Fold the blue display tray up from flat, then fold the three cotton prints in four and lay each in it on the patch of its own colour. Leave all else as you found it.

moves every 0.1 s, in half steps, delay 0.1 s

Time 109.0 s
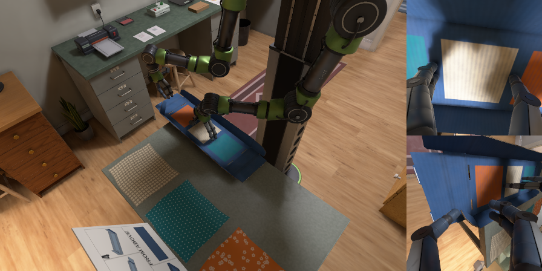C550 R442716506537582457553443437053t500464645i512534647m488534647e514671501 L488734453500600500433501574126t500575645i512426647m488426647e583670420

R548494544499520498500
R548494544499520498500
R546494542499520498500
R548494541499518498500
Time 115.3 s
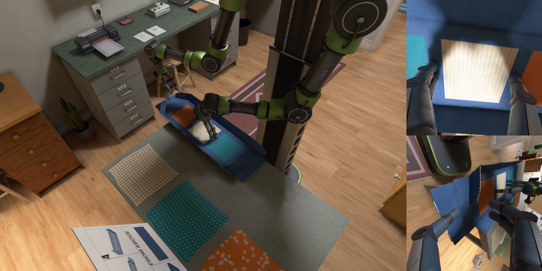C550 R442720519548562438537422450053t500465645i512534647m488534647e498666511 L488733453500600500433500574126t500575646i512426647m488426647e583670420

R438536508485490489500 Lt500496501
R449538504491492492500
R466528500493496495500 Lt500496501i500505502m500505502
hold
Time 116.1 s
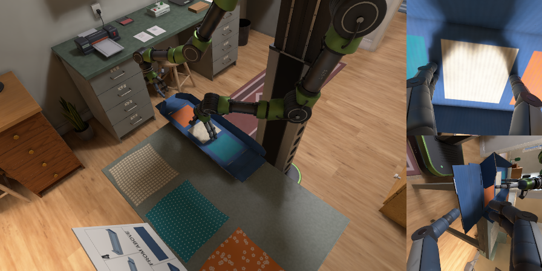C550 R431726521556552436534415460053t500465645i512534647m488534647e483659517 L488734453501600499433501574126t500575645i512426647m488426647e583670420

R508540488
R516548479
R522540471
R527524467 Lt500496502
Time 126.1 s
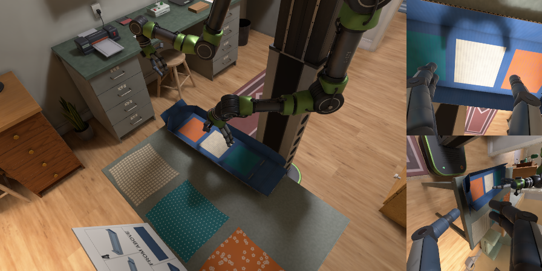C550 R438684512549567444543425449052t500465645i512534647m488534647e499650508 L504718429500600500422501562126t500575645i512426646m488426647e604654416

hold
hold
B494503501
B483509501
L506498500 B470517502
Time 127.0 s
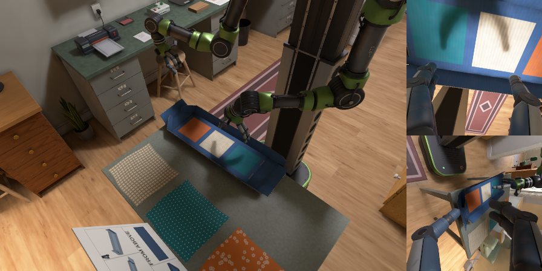C550 R463683516549567444544426450052t500465645i512534647m488534647e524650512 L530717433500600500421500561126t500575645i512426646m488426647e630654422

B449528504
B456524504
B466519503
B477513502
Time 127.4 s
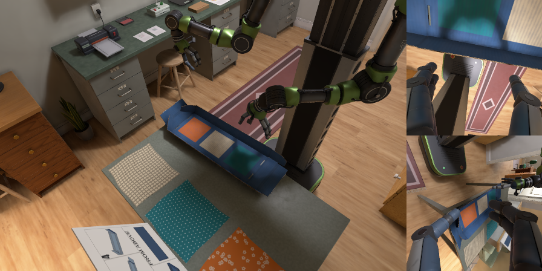C550 R484683520550567445545426451052t500465645i512534647m488534647e544649517 L552717438500600499420500560126t500575645i512426646m488426647e651654427

B489506501
hold
R493504498
hold
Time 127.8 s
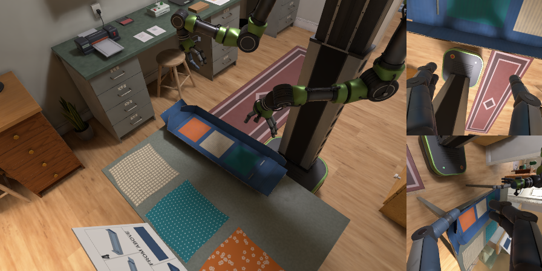C550 R486683520550567445545425451052t500465645i512534647m488534647e547650517 L554718438500600500420500560126t500575645i512426646m488426647e654654428

hold
hold
hold
hold
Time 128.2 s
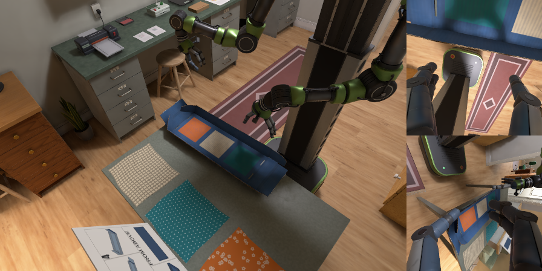C550 R486683520550567445545425451052t500465645i512534647m488534647e547650517 L554718438500600500420500560126t500575645i512426646m488426647e654654428

hold
hold
R497502484503498503500t500492500i500508500m500508500 L502496490496514498500t500492500i500508500m500507500
R497504471506496508500t500484500i500516500m500516500 L504490483489526496500t500488500i500512500m500512500
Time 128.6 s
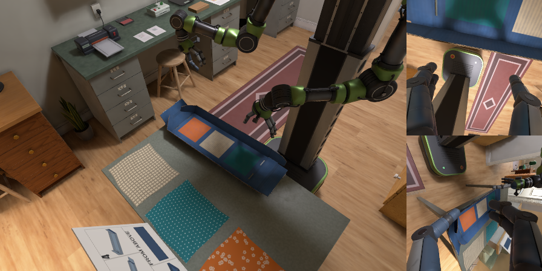C550 R485684519550567446545426450060t500461645i512538647m488538647e547650517 L554718437501600498422502563123t500570646i512431647m488431647e654654428

R493506458509496511500t500477500i500523500m500523500 L506486476485538495500t500488500i500512500
R491506455510496512500t500474500i500526500m500526500 L506484474483542496500t500489499i500511499m500510499
R488508452512496511500t500475500i500523500m500523500 L505484472482542494500t500489500i500511500m500510500
R487510454512496511500t500484500i500514500m500514500 L505486472482542494500t500488500i500512500m500511500
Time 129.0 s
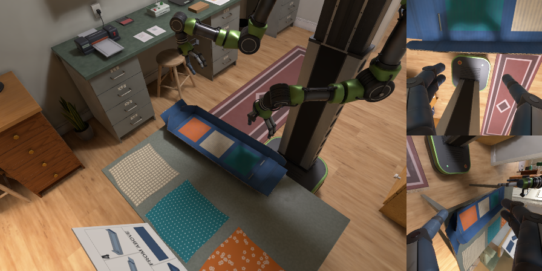C550 R484685513548573450550431448114t500434646i512565647m488565647e549650514 L554716434502599490436509576097t500557645i512444646m488443647e651654428

R487510454512496511500t500491499i500509499m500509499 L504486473482542494500t500488500i500512500m500512500
R488508455510496512500 L504486473482544494500t500488500i500512500m500511500
R490508454510494512500 L506486474484544493500t500488500i500512500m500511500
R490508454509494511500 L506486474484542493500t500489500i500511500m500512500
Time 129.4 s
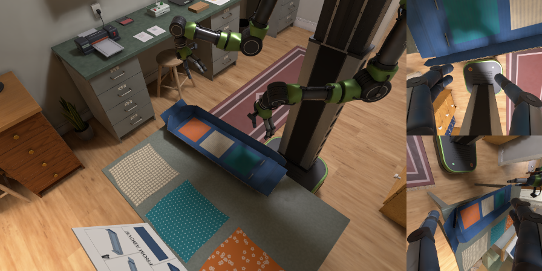C550 R481687506544578456556438445126t500425645i512573647m488573647e550651511 L555713429501598480456519588069t500543646i512458647m488456647e648654428

R490508454509494511500i500501500m500501500 L506486474484542493500t500495500i500505500m500510500
R490508454509496511500 L505484472482542494500t500496500i500504500m500505500
R491510452510496512500 L505484472482544494500t500497500
R497512453510496512500 L506486474482544494500t500490498i500508499m500505499
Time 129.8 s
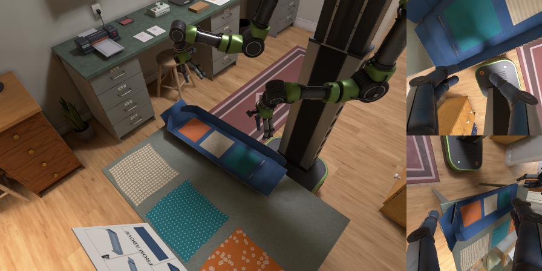C550 R479689499541583462561444443126t500425645i512574646m488574646e551651509 L555711424499596471479528593055t500536646i512464647m488464647e646654428

R501514455509498511500 L508486472482542494500t500499500i500501500m500501500
R506514455509500511500 L508486472482542494500t500502500
R509516455508500509500 L508486472482542494500
R511516454508500509500 L506486474482542494500
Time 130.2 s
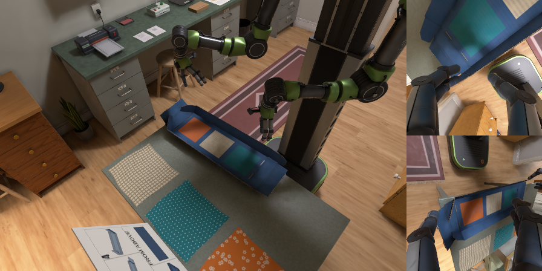C550 R479691491536587467564451441126t500425645i512574646m488574646e554652507 L556709420493592462502538592052t500535645i512466647m488466647e646654428

R512518456508500509500 L506486474484542493500
R511518454508500509500 L505486472484542493500
R512518456508500509500 L503490466485544497500
R512518456508500509500 L499494462487544500500
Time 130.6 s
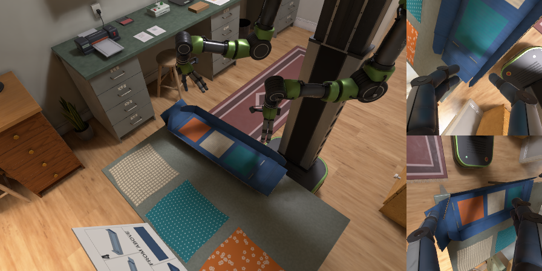C550 R480695484532590471566457439126t500425645i512574646m488574646e557652505 L556707415486589456524546585053t500535645i512466647m488466647e646654428

R512518456508500509500 L496500459491546505500
R511516454506500510500 L494500456492546506500
R511518454508500509500 L494502456494546505500
R512518456508500509500 L492502454494546505500
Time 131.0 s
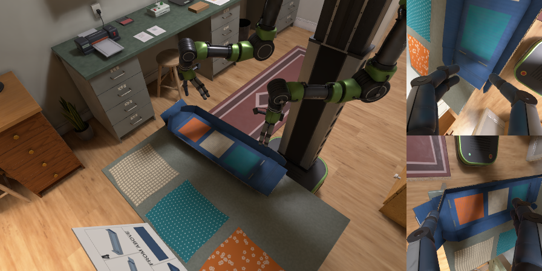C550 R481698477528593475568463437126t500425645i512574646m488574646e560653504 L554707408473586458544550575053t500535645i512466647m488466647e648654428

R512518456508500509500 L492502454494546505500
R512518456508500509500 L492502454492546506500
R512518456508500509500 L494502456492546506500
R512518456508500509500 L494502456492546506500
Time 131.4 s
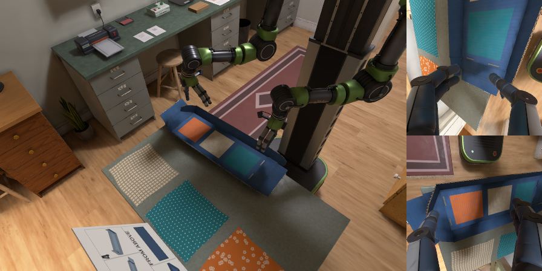C550 R482701470523595480570469436126t500425645i512574646m488574646e561653503 L552707401460584463559554559053t500535645i512466647m488466647e649654428

R512518456506500510500 L494502456492546506500
R511518457506500510500 L492502454492544506500
R509518455508500509500 L491500452492544506500
R509518455508500509500 L491500452494546505500
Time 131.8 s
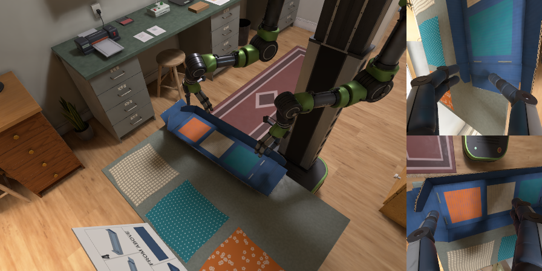C550 R484705462518597484572476434126t500425645i512574646m488574646e562653502 L550708393448581473571559538053t500535645i512466647m488466647e649654428

R511518454508500509500 L490502454494546505500
R512518456508500509500 L487504454495546504500
R512518456508500509500 L484506453498546504500
R511520457508500509500 L480504454500546503500
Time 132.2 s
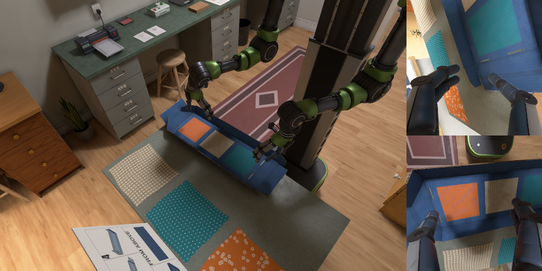C550 R485707456513598488573482433126t500425645i512574646m488574646e561653500 L548709386441579485577561521053t500535645i512466647m488466647e646654426

R511526464508500509500 L477506454498546501500
R512532471508500509500 L474506454498546501500
R515538477506500508500 L475508453498546501500
R514540480505500509500 L475506453500546500500
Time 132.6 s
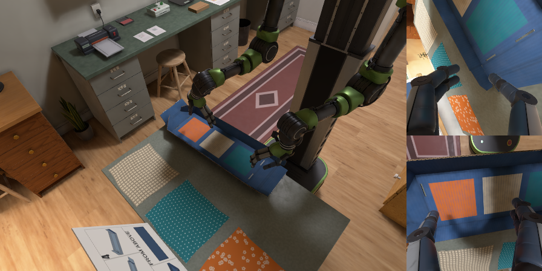C550 R486712451509599493573489433126t500425645i512574646m488574646e561653498 L544710379438579500579562500053t500535645i512466647m488466647e639653422

R516542481505500509500 L474506454499546498500
R516542481506500508500 L474506454499546498500
R516542481506500508500 L474508454500546500500
R514542480506500508500 L474508454500548500500
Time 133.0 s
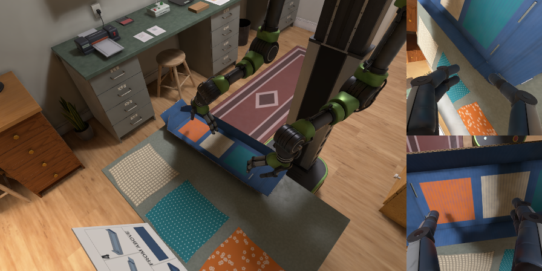C550 R488719447504600496574494433126t500425645i512574646m488574646e561652496 L539711372441579516576561480053t500535645i512466647m488466647e631651415

R516542481506500508500 L474508454500546500500
R514540483505500506500 L474506457498544501500
R511528488504500505500 L483502470498532501500
L491500484
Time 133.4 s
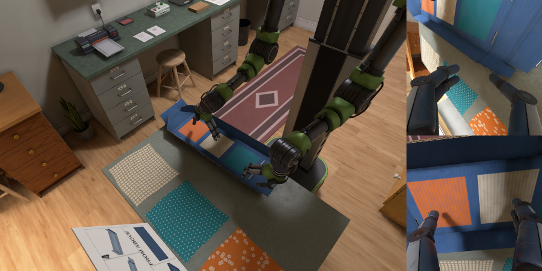C550 R490726444501600500574499432126t500425645i512574646m488574646e561652494 L535713365446579530569562462053t500535645i512466647m488466647e622648407

hold
hold
hold
hold
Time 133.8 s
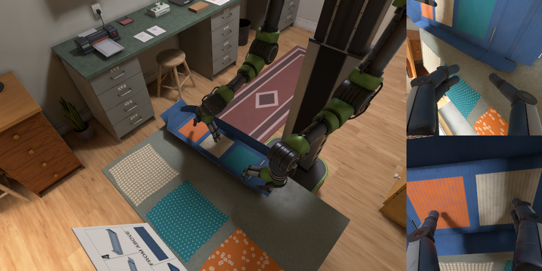C550 R491726444500600500574500432126t500425645i512574646m488574646e561652494 L535713365447579531568562460053t500535645i512466647m488466647e621647406

hold
hold
R503498503
hold
R504498505
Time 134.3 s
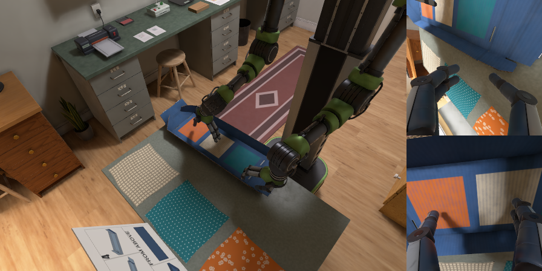C550 R490726444500600500574500432126t500425645i512574646m488574646e561652494 L534713365447579531568562460053t500535645i512466647m488466647e621647406

hold
hold
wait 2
R501504502
R500508500
